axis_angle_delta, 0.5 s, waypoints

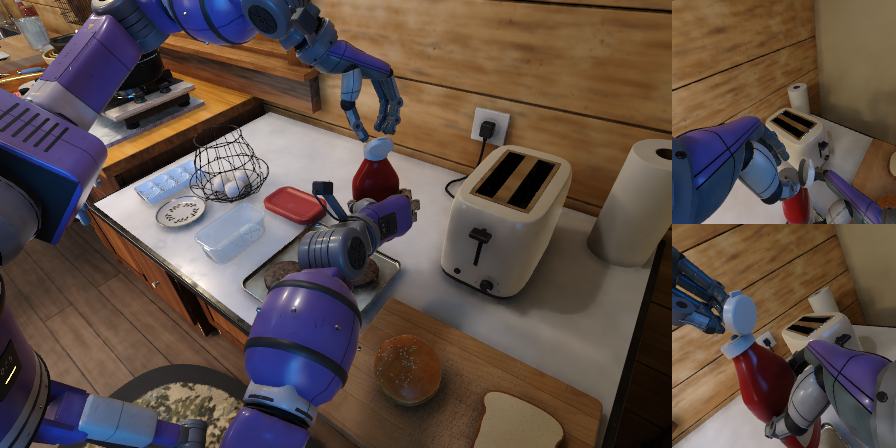R 581 230 199, -7 90 -43, 100 8 0, 70, tips 14 6 125, 20 90 125, 3 90 125, -13 86 122. L 581 233 333, 11 -29 -95, -94 -35 0, 29, tips 15 -26 124, 20 -70 125, 4 -70 125, -12 -66 122. Camera 484 -301 613, 3 76 -65, 99 -10 -7

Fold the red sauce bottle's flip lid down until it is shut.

right position: -0.1 0.0 0.3; rotation: 0.71 -0.57 -0.41 0.2; gripper: 5.5; thumb: 0.4 4.7 -1.1; index: 0.0 -3.0 -0.3; middle: 0.1 -1.5 -0.2; ring: 0.1 -0.7 0.0
left position: 0.4 -7.0 3.8; rotation: -0.93 -0.37 0.01 12.0; gripper: 1.3; thumb: 0.0 -0.8 0.1; index: 0.1 1.0 0.1; middle: 0.1 0.8 0.0; ring: 0.0 0.6 0.0
